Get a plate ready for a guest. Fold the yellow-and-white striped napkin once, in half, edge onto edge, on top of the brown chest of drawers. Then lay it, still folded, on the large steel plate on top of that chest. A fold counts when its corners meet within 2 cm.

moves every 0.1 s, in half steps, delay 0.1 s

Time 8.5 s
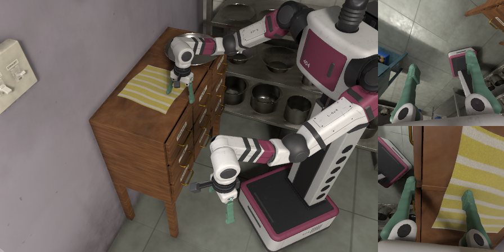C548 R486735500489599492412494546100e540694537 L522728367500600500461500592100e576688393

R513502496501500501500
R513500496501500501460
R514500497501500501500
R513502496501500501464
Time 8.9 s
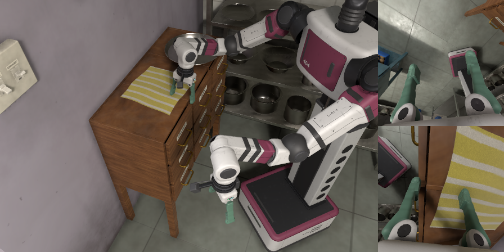C548 R489735499486599494412491546075e542696538 L522728367500600500461500592100e576688393

R513502496
R513504496500500500474
R513504496501500501500
R513506496503500503486
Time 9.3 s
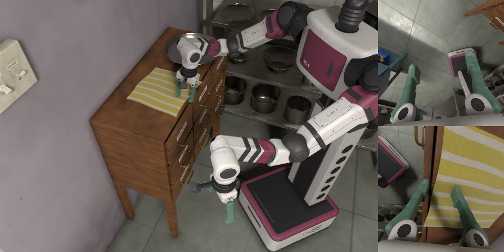C548 R491734499484598495412488546041e544697539 L522728368500600500461500592100e576688393

R511506494501500504500
R510506496503500503497
R509506497503500503500
R507504499501500501500
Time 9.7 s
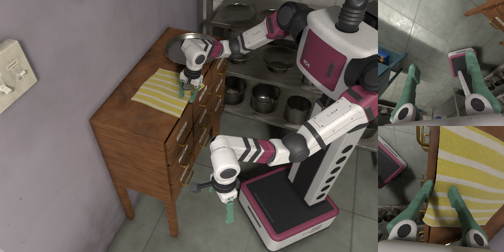C548 R493734498479598497413483546034e546699539 L522728367500600500461500592100e576688393

R504504499500500500500
hold
hold
hold
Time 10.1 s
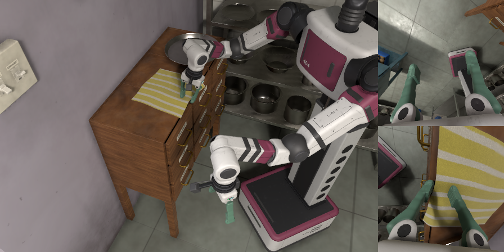C548 R494734498479598497413482546034e546700539 L522728368500600500461500592100e576688393

hold
R500502500499500496497
R500500500496500490494
R497500500492500486500
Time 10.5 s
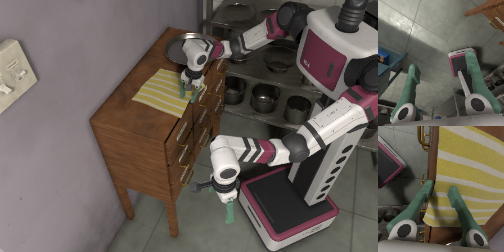C548 R494734498482598496412485546033e546699539 L522728367500600500461500592100e576688393

R497498500490500482492
R499498501489500477500
R496498501488500476497
R494498503485500476500
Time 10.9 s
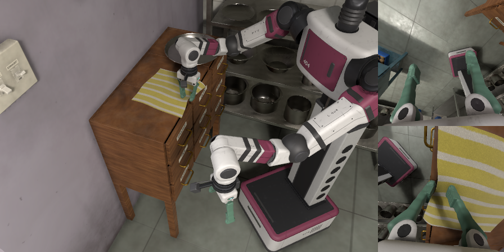C548 R493733498497599488412503547023e541695538 L522728367500600500461500592100e576688393

R494498503486500477500
R496500501493500487500
hold
hold
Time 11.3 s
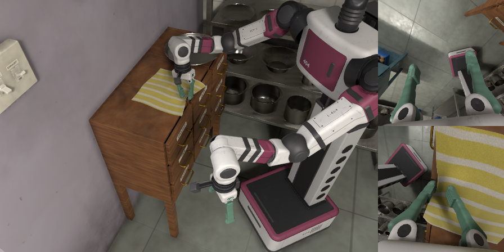C548 R493733498508598482412515546023e539692538 L522728368500600500461500592100e576688393

R499502501496500490497
R496500501490500482492
R494502503490500482500
R494502503492500483490
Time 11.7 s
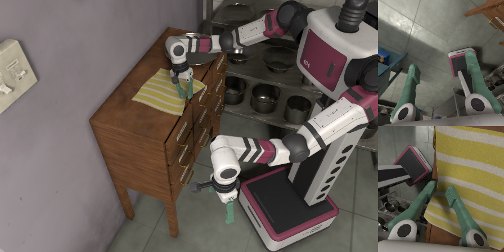C548 R492732498516596478414525545022e537690536 L522728367500600500461500592100e576688393

R494504503493500487500
R496504501494500491490
R496502501499500496494
R496502501
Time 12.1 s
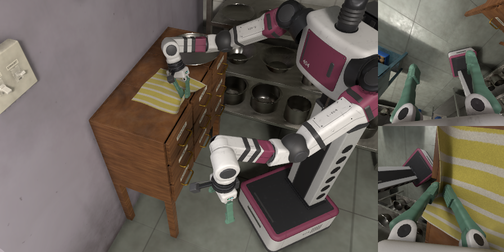C548 R491733499525593473417534544004e533687534 L522728368500600500461500592100e576688393

R496500501500500500495
R496500501
R494500503
R494498503
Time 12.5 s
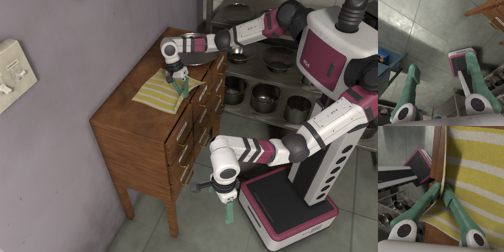C548 R490733499525593473417535543001e533686533 L522728367500600500461500592100e576688393

R496496501
R500494500
hold
hold
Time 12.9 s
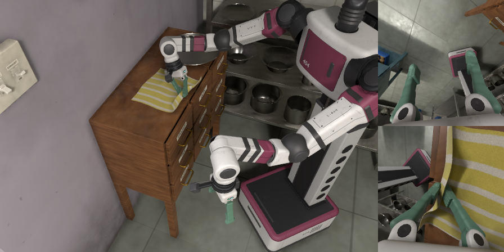C548 R490732500524593474417534544001e532686533 L522728367500600500461500592100e576688393

hold
hold
hold
hold
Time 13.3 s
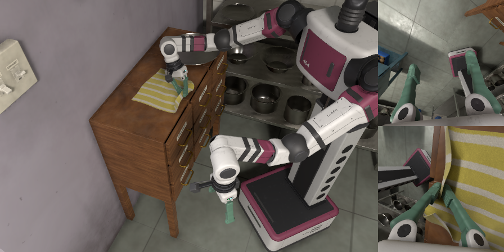C548 R490732500525593474417534544001e533686534 L522728368500600500461500592100e576688393

hold
R500500500
hold
hold
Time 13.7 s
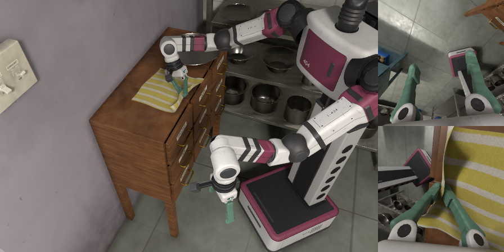C548 R490732500525593473417534544001e532686534 L522728368500600500461500592100e576688393

hold
hold
hold
hold
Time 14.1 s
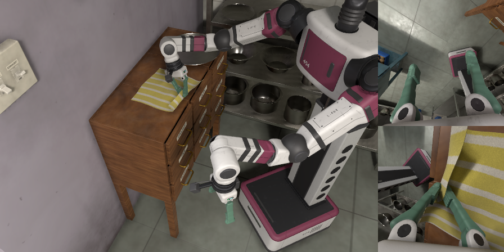C548 R490732500525593473417534544001e532686534 L522728368500600500461500592100e576688393

hold
hold
hold
hold
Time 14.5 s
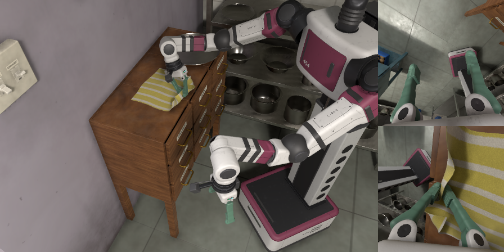C548 R490732500525593473417534543001e532686533 L522728367500600500461500592100e576688393

hold
hold
hold
hold
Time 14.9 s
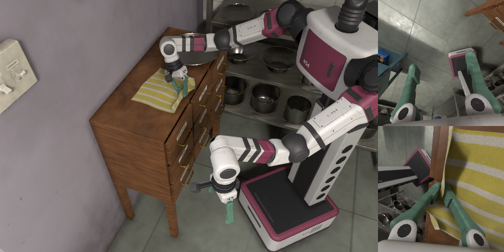C548 R490732500525593474417534544002e532686533 L522728367500600500461500592100e576688393

hold
hold
hold
hold
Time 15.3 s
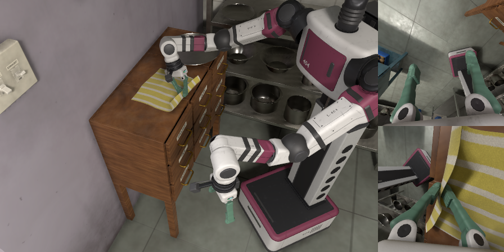C548 R490732500525593474417534544001e532686533 L522728368500600500461500592100e576688393

hold
hold
hold
hold
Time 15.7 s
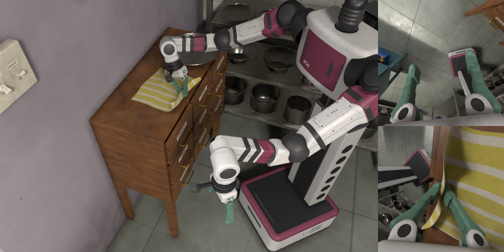C548 R490732500525593473417534543001e532686533 L522728368500600500461500592100e576688393

hold
hold
hold
hold
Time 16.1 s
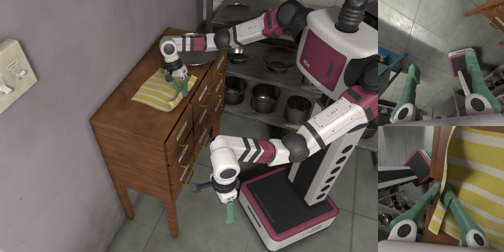C548 R490732500525593473417534543001e532686533 L522728367500600500461500592100e576688393

hold
hold
hold
hold
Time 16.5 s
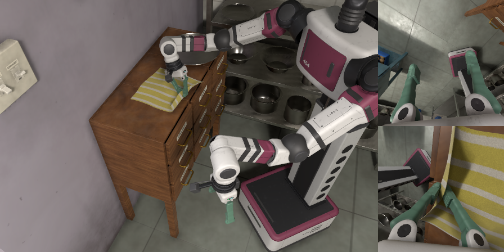C548 R490732500525593474417534544002e532686533 L522728367500600500461500592100e576688393

hold
hold
hold
hold
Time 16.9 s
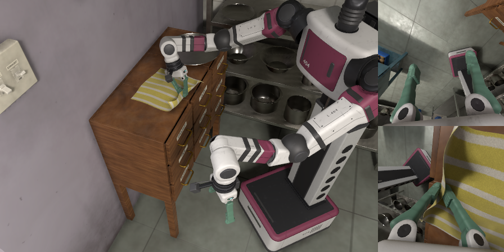C548 R490732500525593473417534544001e532686533 L522728368500600500461500592100e576688393

hold
hold
hold
hold
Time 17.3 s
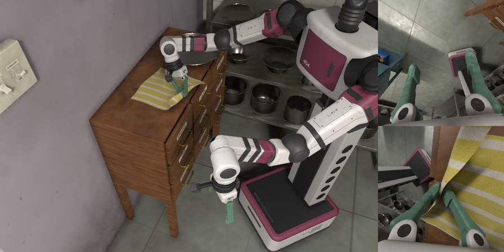C548 R490732500525593473417534544001e532686534 L522728368500600500461500592100e576688393

hold
hold
hold
hold
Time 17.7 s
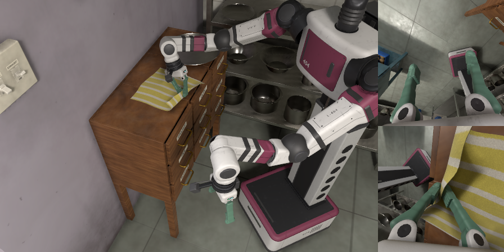C548 R490732500524593473417534543001e532686534 L522728368500600500461500592100e576688393

hold
hold
hold
hold
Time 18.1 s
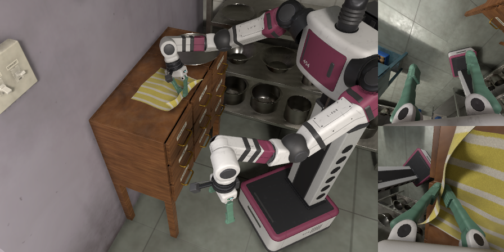C548 R490732500525593474417534544001e532686533 L522728367500600500461500592100e576688393

hold
hold
hold
hold
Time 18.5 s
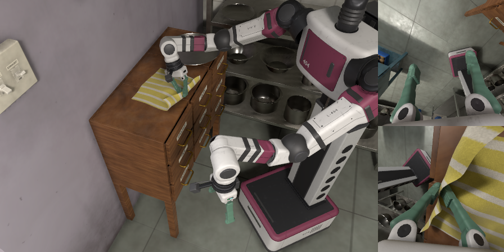C548 R490732500524593473417534544001e533686534 L522728367500600500461500592100e576688393

hold
hold
hold
hold
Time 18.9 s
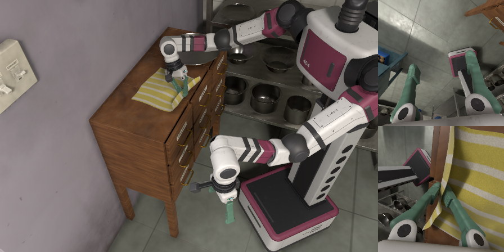C548 R490732500525593474417534544001e532686533 L522728368500600500461500592100e576688393

hold
hold
hold
hold
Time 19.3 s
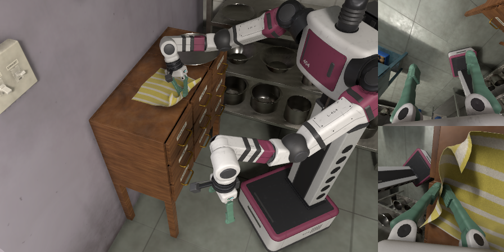C548 R490732500525593474417534544001e532686533 L522728367500600500461500592100e576688393

hold
hold
hold
hold
